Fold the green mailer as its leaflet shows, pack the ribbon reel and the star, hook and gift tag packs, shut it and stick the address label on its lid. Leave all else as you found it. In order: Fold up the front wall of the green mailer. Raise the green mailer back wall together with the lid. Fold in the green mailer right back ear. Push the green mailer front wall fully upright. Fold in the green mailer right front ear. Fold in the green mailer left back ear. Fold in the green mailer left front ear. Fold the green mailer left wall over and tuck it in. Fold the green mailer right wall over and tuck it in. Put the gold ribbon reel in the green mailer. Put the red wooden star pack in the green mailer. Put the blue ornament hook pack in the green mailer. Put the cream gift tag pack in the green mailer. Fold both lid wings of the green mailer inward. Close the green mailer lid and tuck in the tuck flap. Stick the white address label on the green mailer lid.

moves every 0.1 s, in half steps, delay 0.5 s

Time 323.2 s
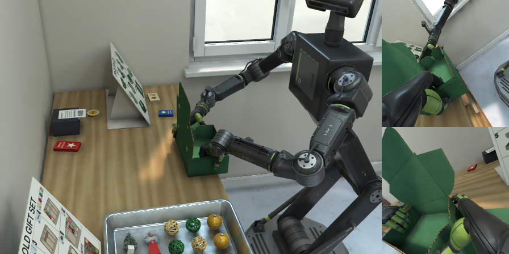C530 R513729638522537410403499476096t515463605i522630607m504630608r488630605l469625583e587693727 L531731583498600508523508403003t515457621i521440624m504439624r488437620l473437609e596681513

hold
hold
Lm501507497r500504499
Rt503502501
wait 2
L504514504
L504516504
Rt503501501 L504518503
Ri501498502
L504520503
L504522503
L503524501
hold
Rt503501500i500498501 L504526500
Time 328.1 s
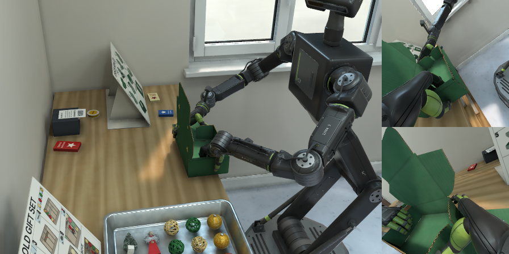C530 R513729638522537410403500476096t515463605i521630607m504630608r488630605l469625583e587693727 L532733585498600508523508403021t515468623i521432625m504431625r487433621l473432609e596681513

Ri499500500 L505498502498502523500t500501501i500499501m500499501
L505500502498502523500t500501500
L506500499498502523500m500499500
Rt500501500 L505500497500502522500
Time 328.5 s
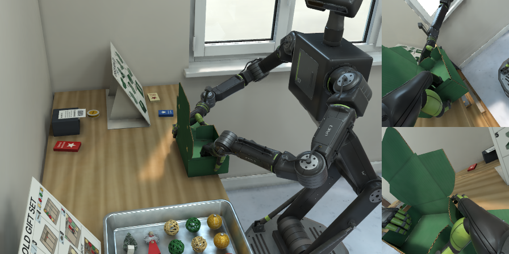C530 R513729638522537410403500476096t515463605i522630607m504630608r488630605l469625583e587693727 L532733585487599507520510403016t515465623i521435624m504434625r487435621l473433609e599681511

L506500499500500518500t500499500i500500499
L504500500500500513500t500499500
Rt500500499 Lt500500501
Rt501499499 L502498499499500503500m500499500
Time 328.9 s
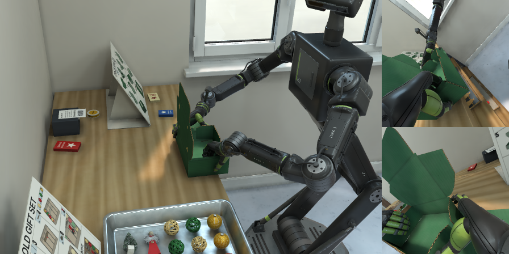C530 R513729638522537410403500476096t515463605i521630607m504630608r488630605l469625583e587693727 L532732585470595507517512402021t515469624i521433625m504433625r487435621l473435609e604682508

Rt501499499 Lt500499500i500501501
hold
Lt500499499
hold
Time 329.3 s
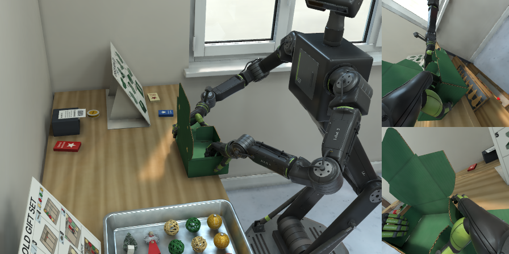C530 R513729638522537410403500476096t515464605i521630607m504630608r488630605l469625583e587693727 L532732585457590507515514402023t515470624i521432625m504433625r487435621l473435609e608683507

Rt501499499 L501500497
hold
Rt500499500
Rt500500501 L502500499
Rt500501501
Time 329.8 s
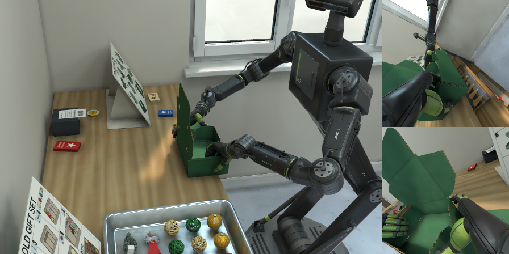C530 R513729638522537410403500476096t515463605i521630607m504630608r488630605l469625583e587693727 L532732585456590506514514402025t515471624i521431626m504432625r487435621l473435609e609683507

Rt499501501
Rt499501501 Lt500495499i500504499m500501500
Lt501488497i500507498m500503499r500501500
Lt502482495i500511497m500505499r500502500
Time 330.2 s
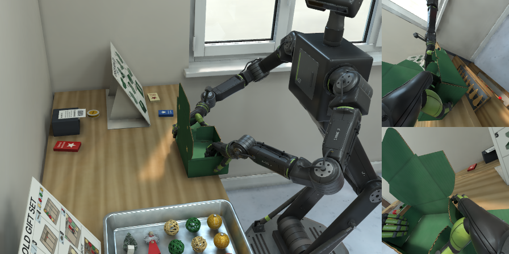C530 R513729638522537410403500477096t515463605i521630607m504630608r488630605l469625583e587693727 L532732585456590506514514402024t515471624i521431626m504432625r487435621l473435609e609683507

Rt500501500 Lt502482494
Lt502482493i499509497m500504499r500503499
Ri501500500 Lt503481492i499509497m500503499r500503499
Lt503479490i499511496m500504498r500503499
Rt502502502 L502496504t504476488i500513495m500504498r501503499
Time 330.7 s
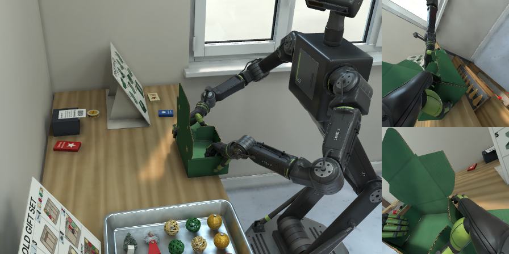C530 R513729638522537410403500476096t515463606i521630607m504630608r488630605l469625583e587693727 L532733585456590506515514402019t515468624i521434625m504434624r487435621l473435609e609683507

L502498504t505473486i500514494m500505498r501504499
L502498504t506471484i499515494m500505498
Rt502502503 L504500504t505472485r500504499
L504500504t506470483i499518493m501508497l500503500
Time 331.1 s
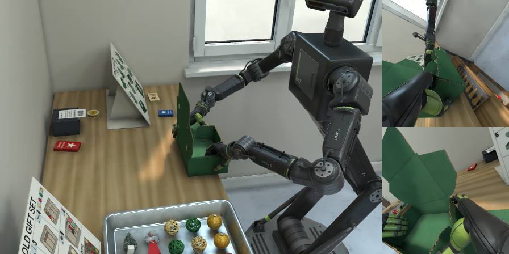C530 R513729638522537410403500476096t514463605i521630607m504630608r488630605l469625583e587693727 L532733584456590506515513402008t515461622i521439624m504438623r487438621l473435609e609683507

Rt503503503 L503500505t506470484m501509497r500505499l500504500
L502502504
Ri499499500 L504506503t506469483
Ri499499501 L504508503r500505498l500502500
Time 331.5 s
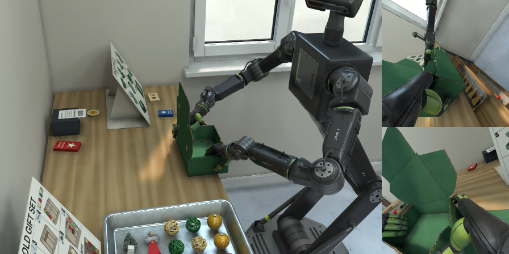C530 R513729638523537410403500476096t514463605i521630607m504630608r488630605l469625583e587693727 L532733584456590506515513402004t515458621i521440623m504439623r488439621l473435609e609683507

L504510503
L504514503
Lr501505498l501503499
Rt503503503 L503516501
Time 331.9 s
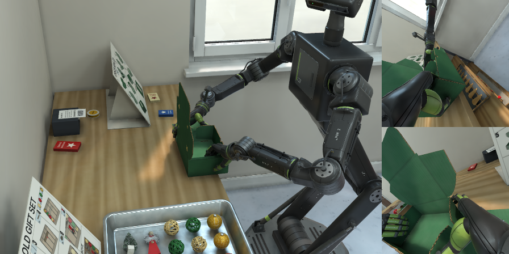C530 R513729639523537410403500475096t515463606i522630606m504630608r488630605l469625583e587693727 L532734584456589506514514402003t515459621i522441624m504440623r488440621l473438609e609684507

L503518501
L504522503t506468481m500507497r500504499
hold
Ri500498501
hold
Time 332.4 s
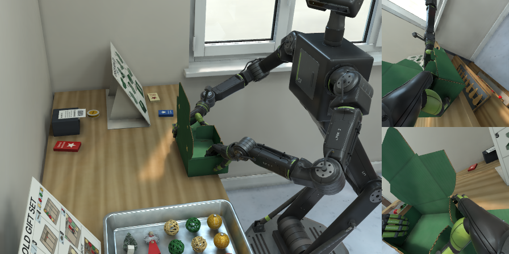C530 R513729639523537410403500475096t515463606i521630607m504630608r488630605l469625583e587693727 L532734584455589506514514402003t515459621i522441624m504440623r487440621l472439609e609684507

hold
R500500500
R498500510
R496498522502502499500
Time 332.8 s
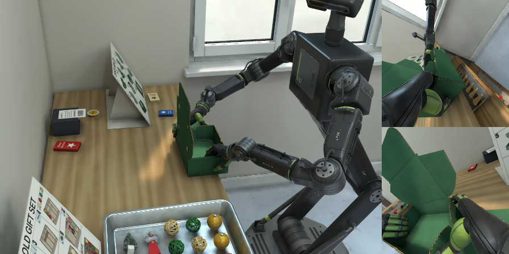C530 R513729639523537410403500475096t515463606i521630607m504630608r488630605l469625583e587693727 L532734584455589506514514402003t515459621i522441624m504440623r487440621l473439609e609684507

R494494532504500500500
R496490536505498502500t499499499
R497486533508496503500t498498498i500501500
R500480527513492504500
R502474521519488506500i500501499
R505476515518488504500
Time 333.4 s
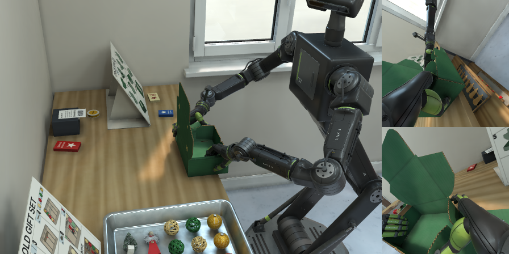C530 R513729641523537410403500476096t517465608i521629607m504630608r488630605l469625583e588693728 L532734584454589507514514402003t514458621i522441624m504440623r487440621l472438609e609684507

R503480510513492503500
R500490504505496502500
R501496502
hold
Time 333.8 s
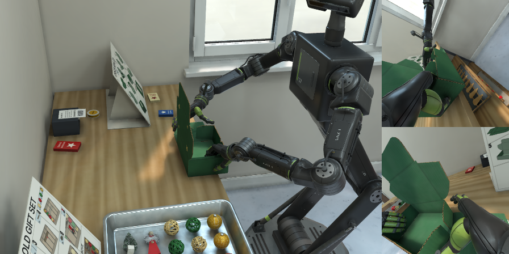C530 R513726648525544414404500473096t516464607i521629607m504630608r488630605l469625583e587687732 L532734584454589506514514402003t514458621i522441624m504440623r487440621l472438609e609684507

hold
hold
hold
R496500502
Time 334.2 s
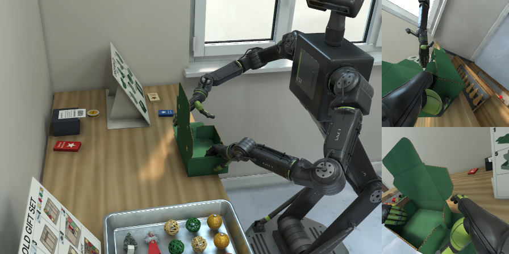C530 R514722650528553420406500466096t515464607i521630607m504630608r488630605l469625583e585681735 L532734584454589506514514402003t514458621i522441624m504440623r487440621l472438609e609684507

R496502502
hold
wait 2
R500488500505496502500t500507507i500488510m500488510r500488510l503491511
R501478497512490505500t500512510
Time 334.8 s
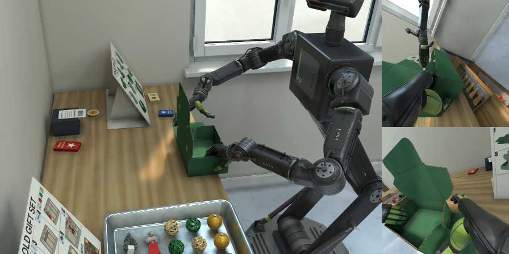C530 R514722651529553420406500466096t515464607i521630607m504630608r488630605l469625583e585681735 L532734584454589506514514402003t514458621i522441624m504440623r487440621l472438609e609684507

R504466496518482509500i500488509m500488509r500488509l502491510
R505460493521478510500t500509505i500488508m500488508r500488508l500488510e472462507
R504462491523476511500i500489507m500488507r500488507l500489508
R504472487521476512500t500504502i500489507m500488506r500488506l500489507
R503480483519476515500t500503502i500488504m500488503r500488503l501489506
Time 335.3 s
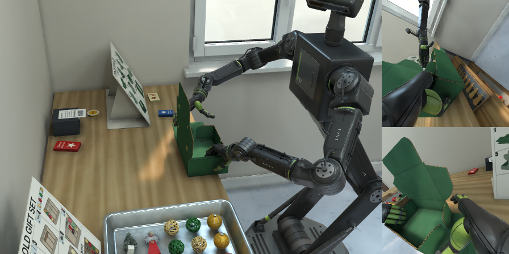C530 R514722651529554421406500465096t515465608i521628609m504628610r488628607l470624585e585681736 L532734584454589506514514402003t514458621i522441624m504440623r487440621l472438609e609684507

R500486478519478520500t500505503i500488503m500489501r500489501l500493504
R501488470517478521500t500508504m500488500r500489500l500496502
R503488465515476521500t500508504i500487500m500488500r500489500l500498501
R504490460515476521500t500511504i500489500m500488500r500489500
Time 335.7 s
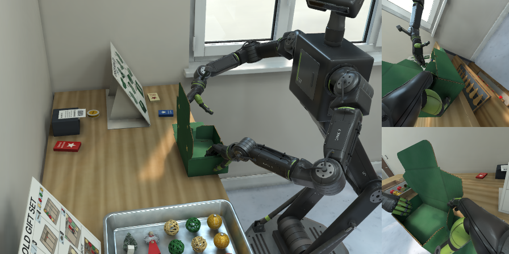C530 R515715650536567435413500451096t515478617i521612621m504612622r488612619l472608600e579674737 L532734584454589506514514402003t514458621i522441624m504440623r487440621l472438609e609684507

R504492455517478521500t500511502i500490499m500488500r500489500
R505490453517478521500t500509501i500488500m500488500r500489500l500498501
R505492453517476521500t500512500i500488500m500488500r500488500l500488503
R505494453515476521500t500512500i500488500m500488500r500488500l500479503
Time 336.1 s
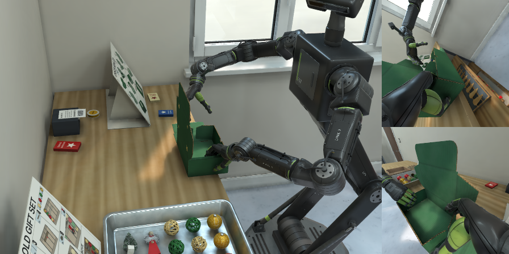C530 R516712646536580452423496437096t515484621i521598626m504597625r488597622l472598606e574672734 L532734584455589506514514402003t514458621i522441624m504440623r487440621l472438609e609684507

R504494451515478521500t500512500i500488500m500488500r500488500
R504496451513478522500t500511500i500488500m500488500r500488500l500487500
R507496452512478523500t500511500i500488500m500488500r500487500l500488500
R507498452508478525500t500511500i500489500m499493500r500489500l500487500
